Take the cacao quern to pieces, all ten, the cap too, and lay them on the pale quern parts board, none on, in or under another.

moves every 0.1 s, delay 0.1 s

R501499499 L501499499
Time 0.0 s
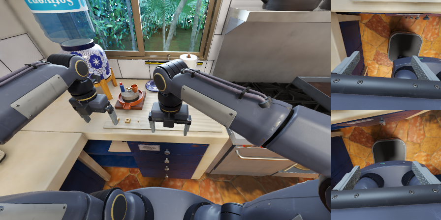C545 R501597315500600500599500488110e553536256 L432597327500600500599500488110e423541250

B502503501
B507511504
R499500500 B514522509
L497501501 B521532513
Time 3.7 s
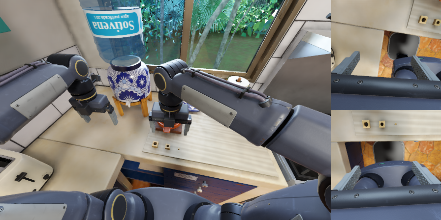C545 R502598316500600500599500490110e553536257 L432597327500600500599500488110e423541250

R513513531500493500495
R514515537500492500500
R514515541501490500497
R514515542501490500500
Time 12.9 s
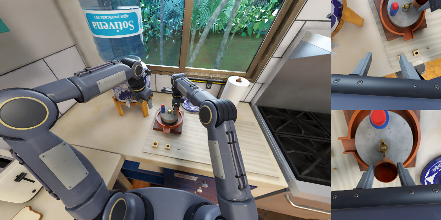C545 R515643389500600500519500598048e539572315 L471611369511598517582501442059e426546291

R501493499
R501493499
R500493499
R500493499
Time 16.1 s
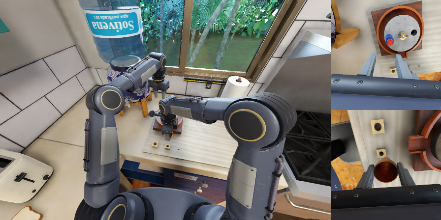C545 R498646342501600500520500598048e540548289 L490618392501600501590500456041e452565322

R457508500 L510512504499498501500
R466509500 L505512502
R476512500 L503512501
R488513499e486508505 L501511500
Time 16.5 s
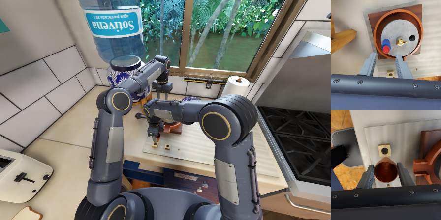C545 R483650342501600500520500598048e529552293 L493624393500600500590500457041e455568325

R496514499 L501509499
R500508499
hold
R501499499
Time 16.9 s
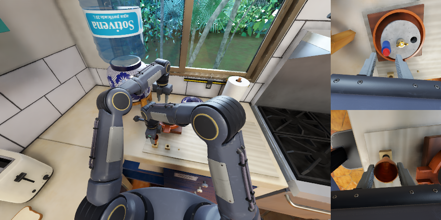C545 R481654342501600500520500598048e527554293 L493626394500600500590500457041e454569325

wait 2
R501500499
R500501499
R500503499500499500500
R500504500
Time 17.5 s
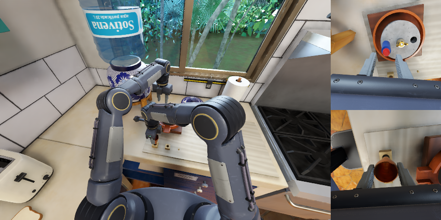C545 R481655342501600500519500598048e527554294 L493626394500600500590500457041e454569325

R501504500
R500504499
R500504498
R501504498
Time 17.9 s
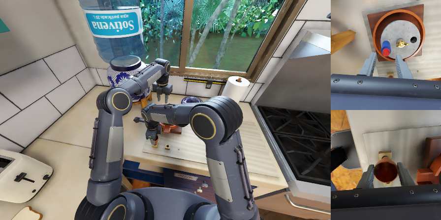C545 R481657342501600500519500598048e526555295 L493626394500600500590500457041e454569325

R501505499
R501505499
R501505499 L500500499
R502505499
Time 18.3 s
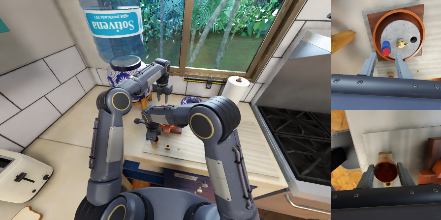C545 R481660342500600500519500598048e526556295 L493626394500600500590500457041e454569325

R502505499
R502504499
R501504499
R501504499
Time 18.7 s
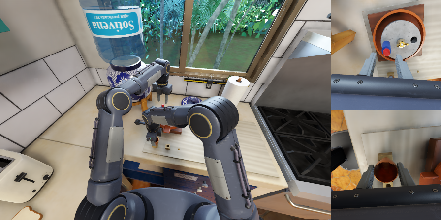C545 R482662342500600500519500598048e525557296 L493627394500600500590500457041e454569325

R501503499
R501499499
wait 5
R501499499500500500517
hold
hold
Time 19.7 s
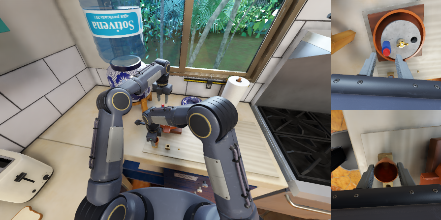C545 R482662342500600500519500598048e525557296 L493627394500600500590500457041e454569325

hold
hold
hold
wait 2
R500489499
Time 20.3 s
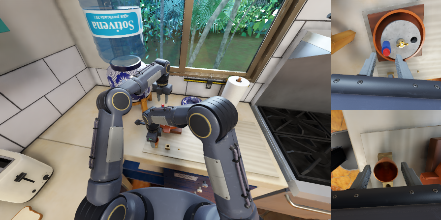C545 R482662342500600500519500598065e525557296 L493627394500600500590500457041e454569325

R501478498
R503468498
R508465498500501500496
R521468498500505500500
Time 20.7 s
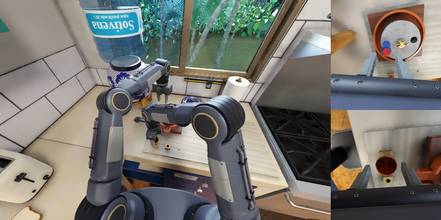C545 R482652342500600500519500598065e530552292 L493627394500600500590500457041e454569325

R534475498500510500494
R543481498500512500500
R547483498500513500494
R548485499500513500500
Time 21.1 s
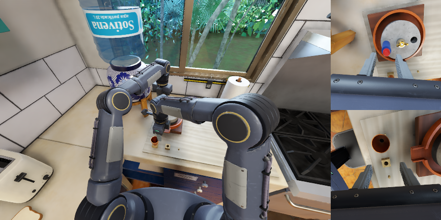C545 R497642341500600500533500594053e541546285 L493627394500600500590500457041e454569325

R547485501500513500497
R545486506502512502500
R545486513504512505500
R541487520505512508500
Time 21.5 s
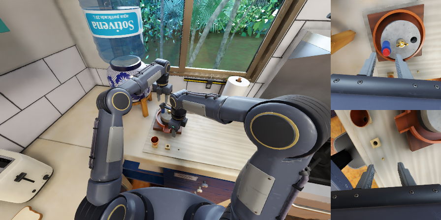C545 R517636343497600502550499586050e554542279 L493627394500600500590500457041e454569325

R537488525507512509496
R532489524507511509500
R528490520506509508500
R522493516505506506500
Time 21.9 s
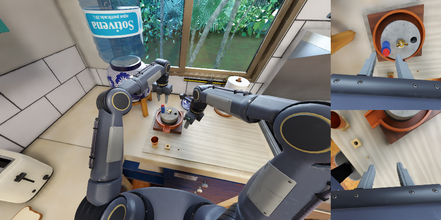C545 R532631354485598513564500577046e563542277 L493627394500600500590500457041e454569325

R515495512504504504500
R507497506502502502500
hold
hold
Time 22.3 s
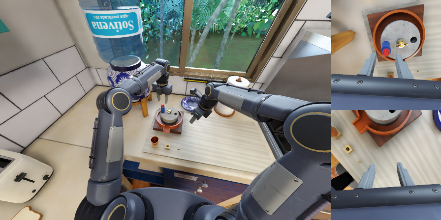C545 R538629358481597518568500573046e565543277 L493626394500600500590500457041e454569325

hold
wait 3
R499500498
hold
R499499499
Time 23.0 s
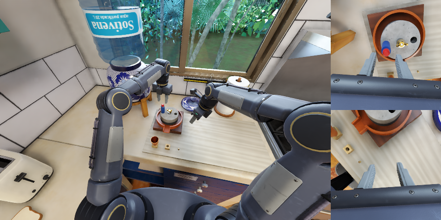C545 R538630358481597518568500573046e565543277 L493626394500600500590500457041e454569325

hold
L500501499500500500495
L499507498
L499514498500500500491
L499517498
